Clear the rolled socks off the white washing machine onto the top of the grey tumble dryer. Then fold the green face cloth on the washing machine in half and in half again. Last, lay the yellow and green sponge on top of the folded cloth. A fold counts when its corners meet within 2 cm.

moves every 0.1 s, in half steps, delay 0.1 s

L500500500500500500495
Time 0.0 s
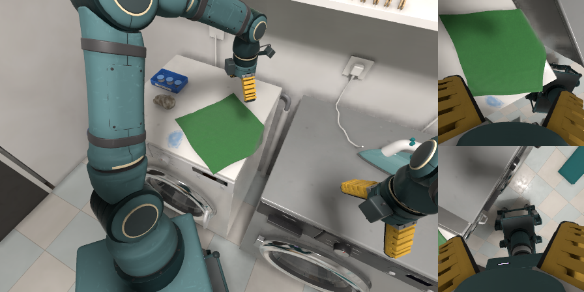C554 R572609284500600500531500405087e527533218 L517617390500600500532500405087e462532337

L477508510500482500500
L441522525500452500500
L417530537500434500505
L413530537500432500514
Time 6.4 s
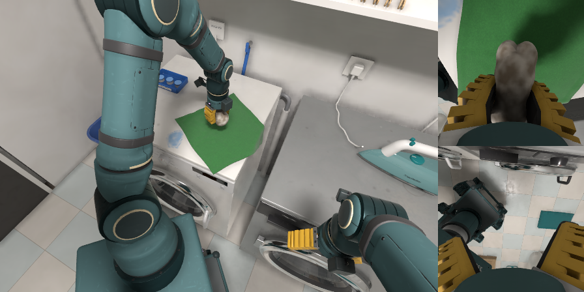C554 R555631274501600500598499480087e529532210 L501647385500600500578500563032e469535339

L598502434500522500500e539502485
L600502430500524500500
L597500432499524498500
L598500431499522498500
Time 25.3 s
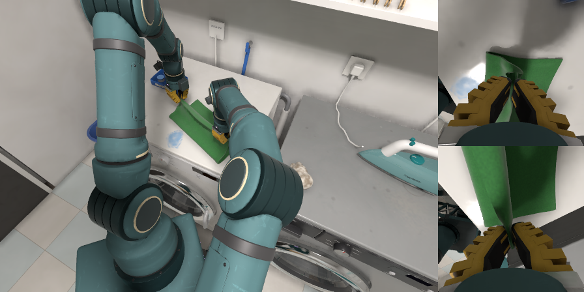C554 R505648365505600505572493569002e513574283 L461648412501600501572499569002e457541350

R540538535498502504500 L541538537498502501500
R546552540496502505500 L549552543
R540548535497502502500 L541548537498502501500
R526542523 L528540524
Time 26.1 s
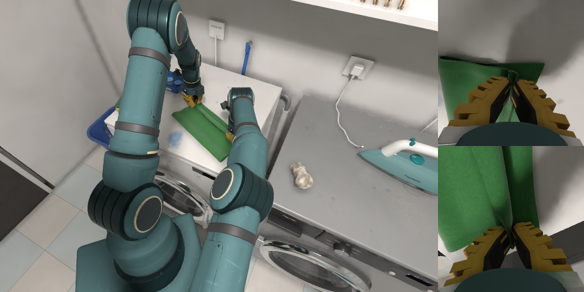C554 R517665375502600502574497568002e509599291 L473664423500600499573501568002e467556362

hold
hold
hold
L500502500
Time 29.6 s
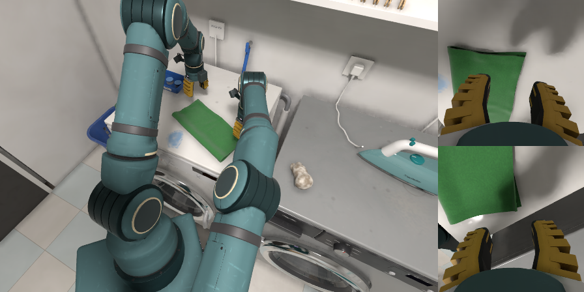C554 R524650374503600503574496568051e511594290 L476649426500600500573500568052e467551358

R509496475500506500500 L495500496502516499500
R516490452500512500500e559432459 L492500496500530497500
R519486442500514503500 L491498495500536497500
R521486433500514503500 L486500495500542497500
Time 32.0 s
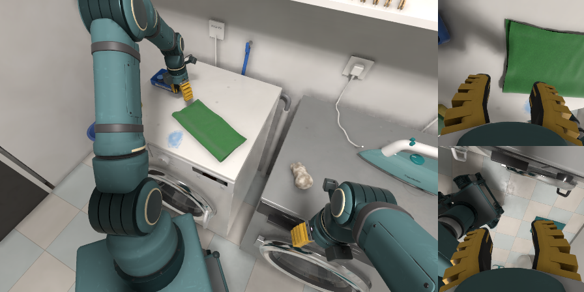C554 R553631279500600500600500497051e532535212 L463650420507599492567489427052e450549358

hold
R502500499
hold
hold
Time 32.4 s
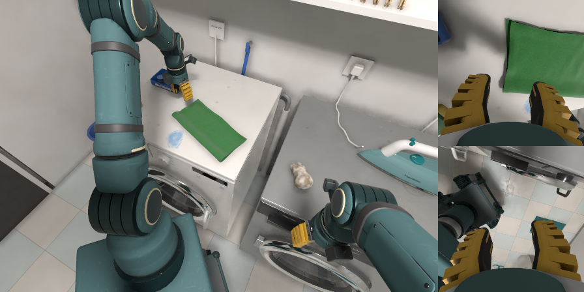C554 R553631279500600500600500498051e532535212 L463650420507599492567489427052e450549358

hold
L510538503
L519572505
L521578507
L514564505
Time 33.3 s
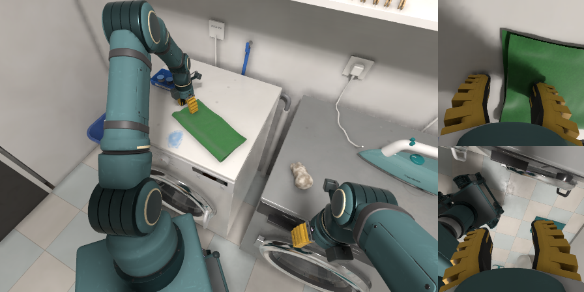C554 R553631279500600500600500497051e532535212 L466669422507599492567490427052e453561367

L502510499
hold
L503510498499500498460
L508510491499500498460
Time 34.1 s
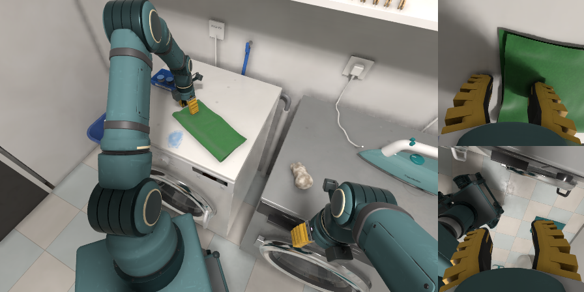C554 R553631279500600500600500498051e532535212 L468669420506600494568492427037e455559366

L505510494499500498500
hold
L502508499
hold
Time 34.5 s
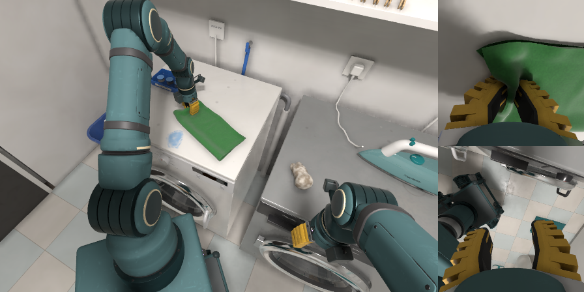C554 R553631278500600500600500497051e532535212 L470669418508599493567489427005e455559366

hold
hold
hold
L510480490
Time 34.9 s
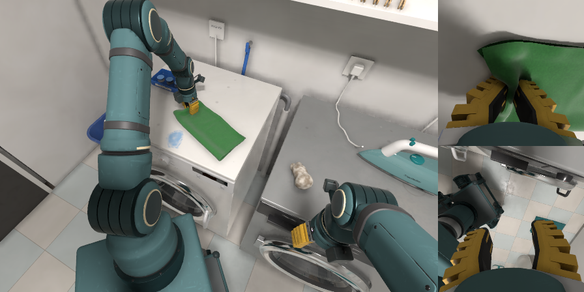C554 R553631279500600500600500497051e532535212 L470669418508599492567489427004e455559366

L520452480501500502500
L528436471502500503500
L530434464502500503500
L535442460
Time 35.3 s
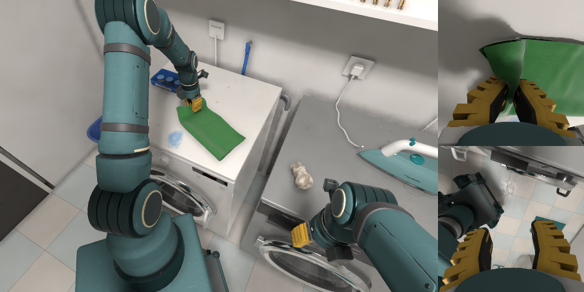C554 R553631279500600500600500497051e532535212 L475659413506600493567491426004e456552360

L538452458501500502500
L543460454502500503500
L546466452502500503500
L549476449502500503500
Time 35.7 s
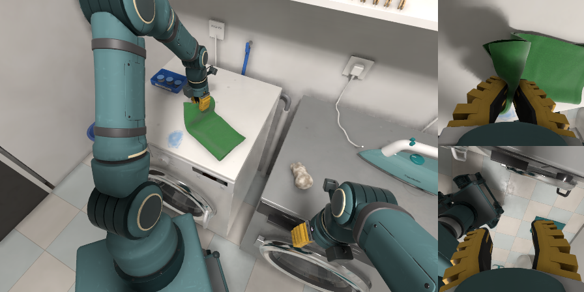C554 R553631279500600500600500497051e532535212 L483649403505600496567494426004e457542351

L550490446502500503500
L548502448502500503500
L544508453
L528506471
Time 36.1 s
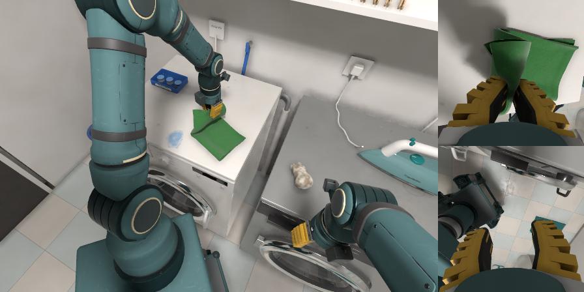C554 R553631279500600500600500497051e532535212 L494647391502600498567497426004e459537345

hold
L500500500500500500500
hold
hold
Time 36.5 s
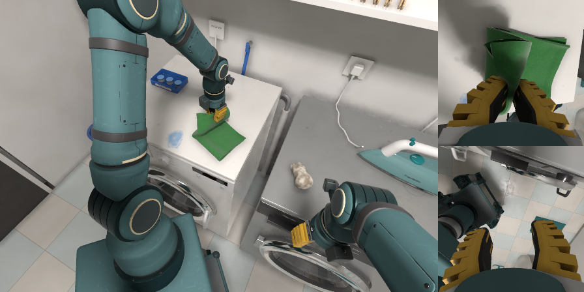C554 R553631279500600500600500497051e532535212 L496648389502600498568497426004e461537344

hold
hold
hold
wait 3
L518524478502500503500
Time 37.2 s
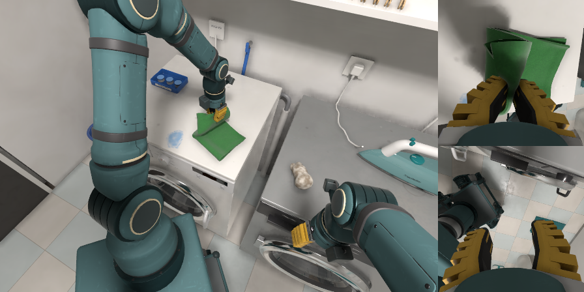C554 R553631279500600500600500497051e532535212 L496648389502600498567497426004e461537344

L537548459504500505500e528516514
L538552461
L525546473
L515544481
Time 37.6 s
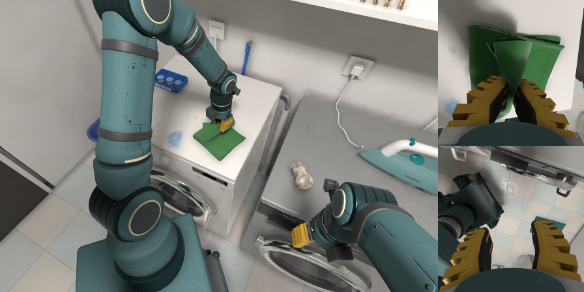C554 R553631279500600500600500497051e532535212 L502656383500600499568499426004e465540347

L512542486
L507524492
L503506498503500500500
L499500498
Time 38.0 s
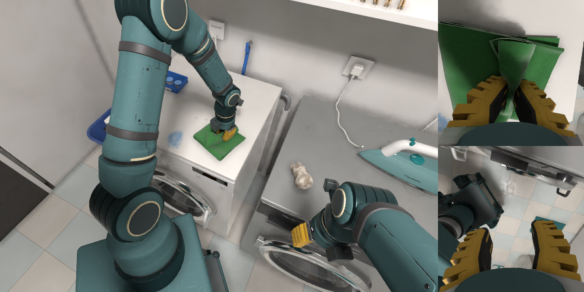C554 R553631279500600500600500497051e532535212 L505664380500600499568499426004e471544350

L500500500500500500500
hold
hold
hold
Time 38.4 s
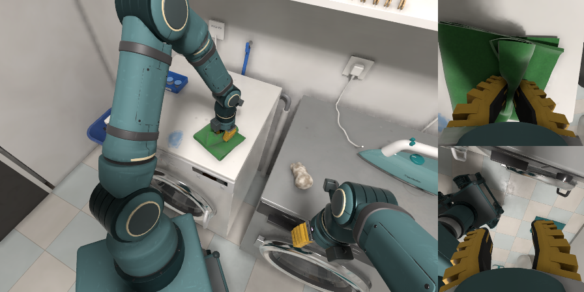C554 R553631279500600500600500497051e532535212 L505664380500600500568500426004e471543350

hold
hold
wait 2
L502500499500500500540
L502500499500500500540
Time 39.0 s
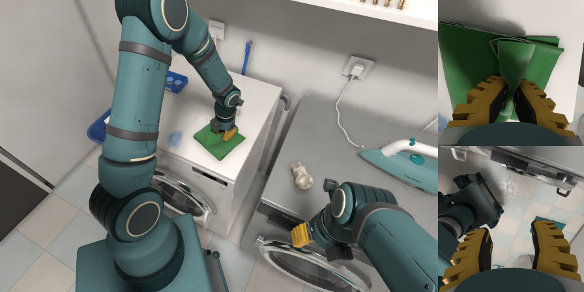C554 R553631279500600500600500497051e532535212 L505664380500600500568500426004e471543350

L500500500500500500540
L500500500500500500540
L500500500500500500540
L500500500500500500533
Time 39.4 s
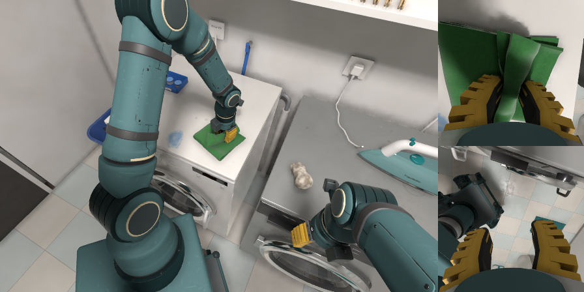C554 R553631279500600500600500497051e532535212 L505664379500600500567500426036e471543350

hold
hold
L507492492
L518478478
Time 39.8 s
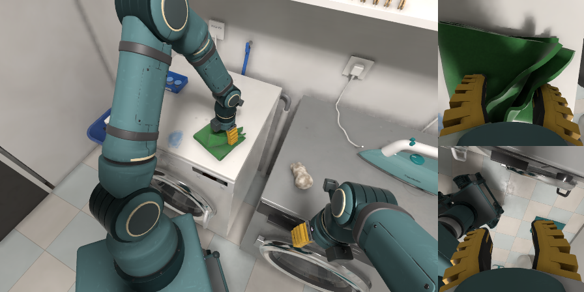C554 R553631279500600500600500497051e532535212 L505663379500600500568500426058e471543350

L522460470
L514446472
L500436477
L491430482
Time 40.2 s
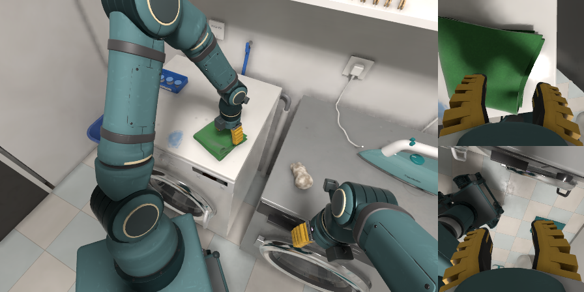C554 R553631279500600500600500497051e532535212 L508654374500600500567500426058e469538344

L493446488
L498476494
hold
hold
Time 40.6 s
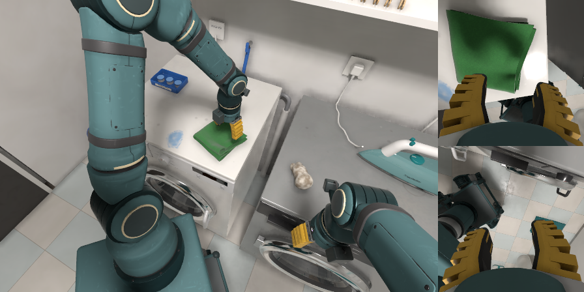C554 R553631279500600500600500497051e532535212 L507645371500600500568500426058e462533338

R500498500
L474498512500506500526
L430500534500518500500
L400502547500526500500
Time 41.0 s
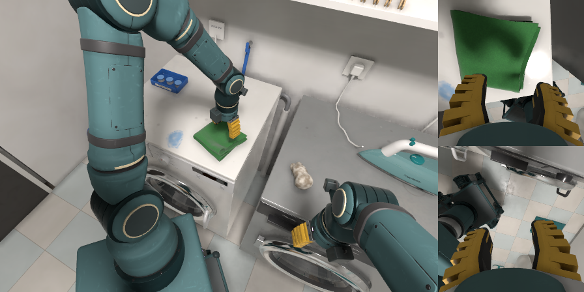C554 R553631279500600500600500497051e532535212 L503645373500600500565500424058e461533338

L391502549500526500500
L391502549500526500500
L392502551500528500500
L389502553500530500500
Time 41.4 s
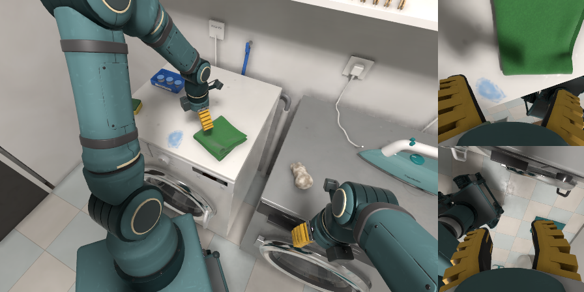C554 R553631279500600500600500497051e532535212 L479645384500600500548499412084e453532337

L391502552500528500500
L391502549501528502500
L392502551501528502500
L392502551500528500500
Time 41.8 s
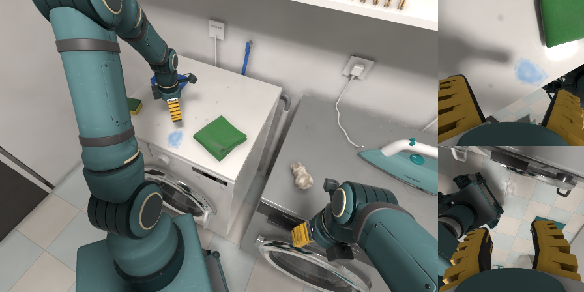C554 R553631279500600500600500497051e532535212 L455645396500600500528500404084e448534339

L392502551500528500500
L390502550501530502500
L390502550501530502500
L392502551500528500500
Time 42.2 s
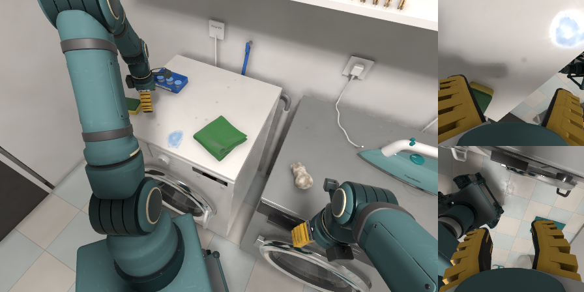C554 R553631279500600500600500497051e532535212 L431646407500600500507500400084e444539346

L394504549500528500500
L394504549501528502500
L392502551503528500500
L417500539502522499500
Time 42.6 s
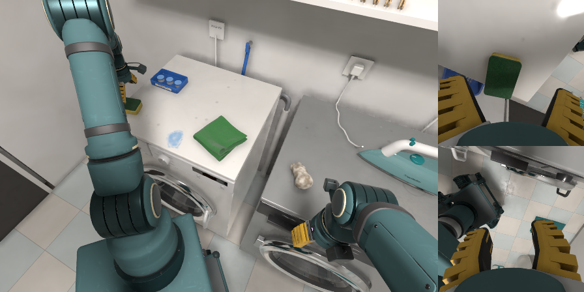C554 R553631279500600500600500497051e532535212 L407646418500600500485500401084e437548354

L461500518
L494500502501502502500
hold
L500500500
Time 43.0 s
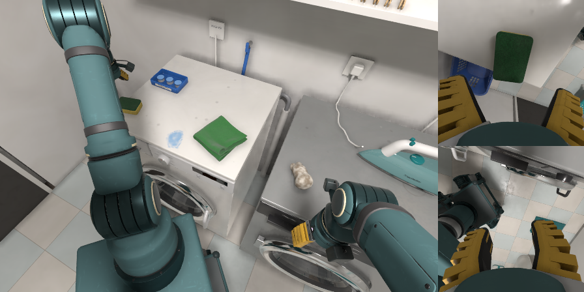C554 R553631279500600500600500498051e532535212 L399646422500600500478500402084e432553358

L503520500
L512552499
L514570499
L510570500
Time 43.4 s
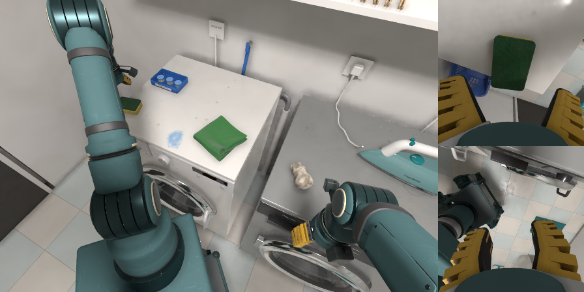C554 R553631279500600500600500497051e532535212 L401654422500600500478500402084e432555360

L506562498
L503558498
L500544500
hold
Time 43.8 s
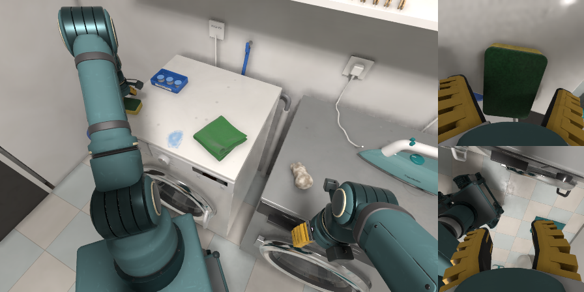C554 R553631279500600500600500497051e532535212 L402667421500600500479500402084e431562364

L500502500
hold
hold
L501502502500500500463
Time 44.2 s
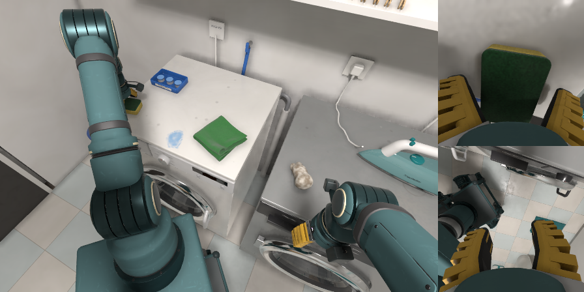C554 R553631279500600500600500497051e532535212 L402668421500600500479500402084e430564365

hold
L500500500
hold
hold
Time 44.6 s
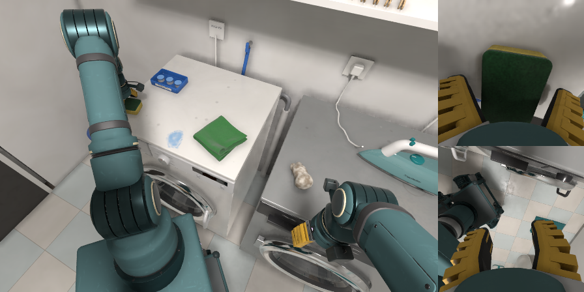C554 R553631279500600500600500497051e532535212 L402669422500600500479500402083e430564365

hold
hold
hold
L500484500
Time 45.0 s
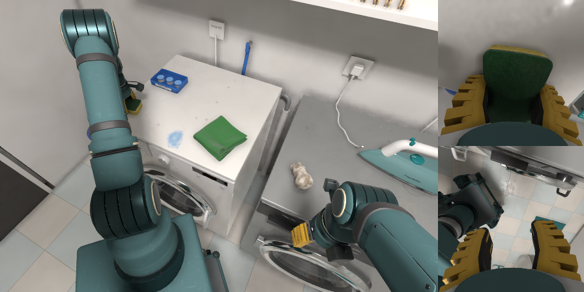C554 R553631279500600500600500497051e532535212 L402669422500600500479500402051e430564365

L500456500500500500495
L506434498
L517428492
L535432486
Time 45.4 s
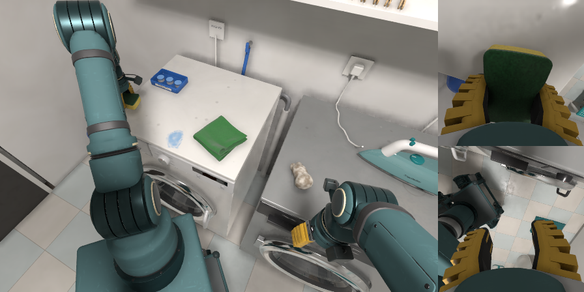C554 R553631279500600500600500497051e532535212 L403658421500600501479501402050e432559362

L554442481
L546460482
L525482490
L506498498499500498507
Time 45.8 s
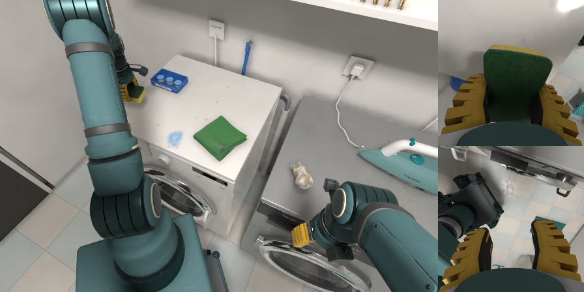C554 R553631279500600500600500498051e532535212 L412647417500600501479501402049e437548355

hold
hold
hold
hold
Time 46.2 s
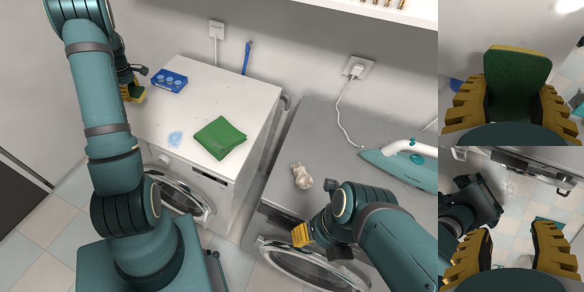C554 R553631279500600500600500497051e532535212 L413647417501600500479500402050e437548355

hold
hold
L550498479500510500500
L599494461500520500500
L622490451501524502500
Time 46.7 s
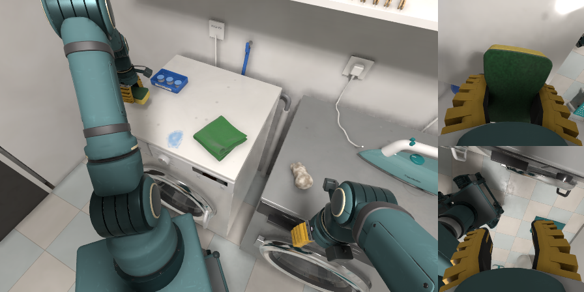C554 R553630279500600500600500497051e532535212 L420647415501600500474500404050e438546353

L619492451498524501500
L614496454497522500500
L615496456499522498500
L620494452500524500500
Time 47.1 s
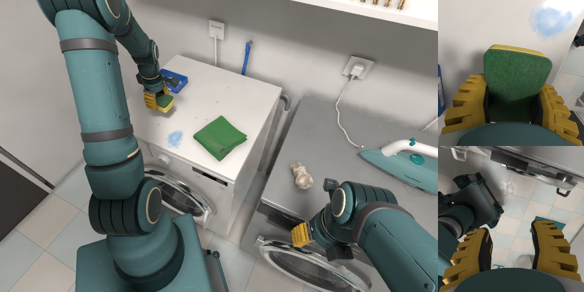C554 R553631279500600500600500497051e532535212 L445646404500600500457500410050e445538345

L617492452500524500500
L614494452499522498500
L617496452499524498500
L616494453500524500500
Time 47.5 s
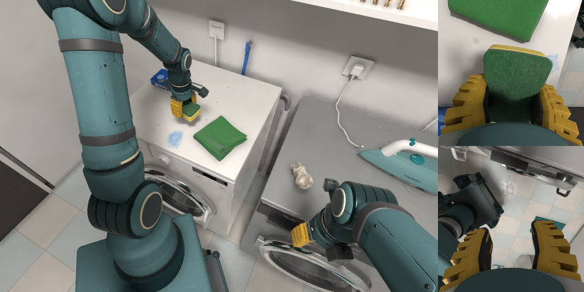C554 R553631279500600500600500497051e532535212 L471644393500600500442500419050e449534340

L616496453500522500500
L608510457500522500500
L596528461499520498500
L563560474499512498500
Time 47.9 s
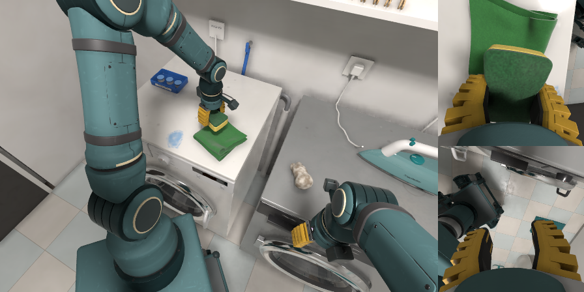C554 R553631279500600500600500497051e532535212 L496645383500600500428500430050e456534340

L527580489
L506574498
L500554500
L499530498
